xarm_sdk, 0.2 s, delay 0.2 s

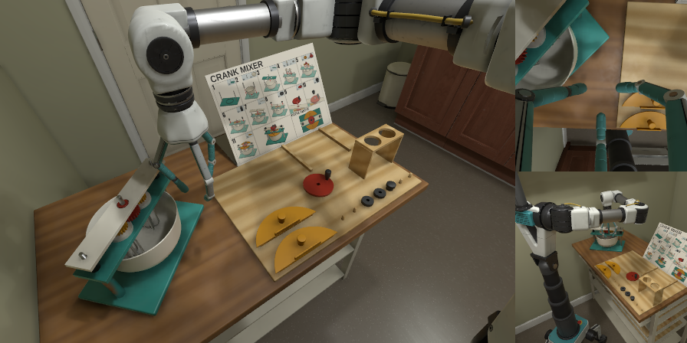R 522 -153 194, 1 -1 -100, -85 -53 -1, 50, tips 0 -31 199, 28 16 199, -28 16 199. Base. Camera 216 132 616, 35 -62 -70, -89 -45 -5
arm.set_servo_cartesian([521.6, -153.1, 194.1, -179.5, -0.7, -58.1])
arm.set_gripper_position(244)
arm.move_thumb(0.0, -31.0, 199.1)
arm.move_index(27.6, 15.7, 198.9)
arm.move_middle(-27.5, 15.7, 198.8)
base.move(0.0, 0.0, 0.0)

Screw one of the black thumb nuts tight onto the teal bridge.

arm.set_servo_cartesian([433.1, -225.2, 163.6, -179.9, -0.7, -45.5])
arm.set_gripper_position(202)
arm.move_thumb(0.0, -25.8, 198.3)
arm.move_index(21.8, 12.6, 198.2)
arm.move_middle(-21.8, 12.6, 198.1)
base.move(0.1, 0.1, 0.0)
